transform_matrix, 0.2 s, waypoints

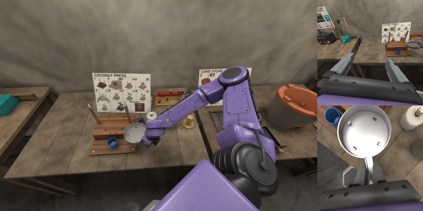R 402 -204 136, 27 6 -96, 24 -97 1, 20. L 346 428 397, 85 -42 -32, -51 -81 -29, 94. Base. Head -38 47. Camera 113 -49 780, 53 -42 -74, -62 -79 0
right matrix: 0.932 0.239 0.271 0.402 0.232 -0.971 0.060 -0.204 0.277 0.007 -0.961 0.136; gripper: 0.020
left matrix: 0.132 -0.512 0.849 0.346 -0.412 -0.807 -0.423 0.428 0.902 -0.294 -0.318 0.397; gripper: 0.094
base: 0.000 0.000 0.000
head: -0.665 0.827

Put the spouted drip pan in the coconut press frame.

right matrix: 0.956 0.024 0.292 0.427 0.022 -1.000 0.009 -0.137 0.292 -0.002 -0.956 0.138; gripper: 0.000
left matrix: 0.132 -0.513 0.848 0.346 -0.411 -0.807 -0.424 0.428 0.902 -0.293 -0.317 0.397
head: -0.663 0.827
